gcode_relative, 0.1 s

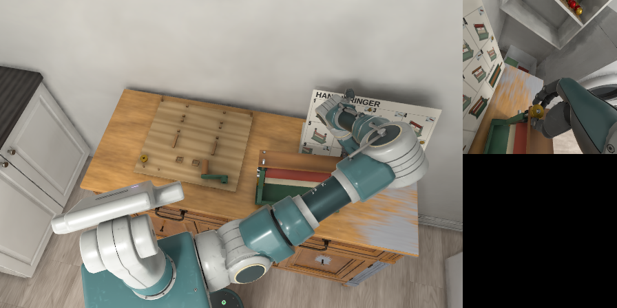R 299 -611 256, 0 0 -100, -72 -70 0, 21, tips 13 27 124, 26 62 125, 6 63 126, -10 43 56, -22 41 51. Base. Camera -107 -113 1256, 47 -13 -88, -30 -95 -2

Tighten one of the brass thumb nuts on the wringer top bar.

G91 G1 X0.5 Y0.7 Z-0.6 A-0.2 B-0.1 C-10.8 S5.8
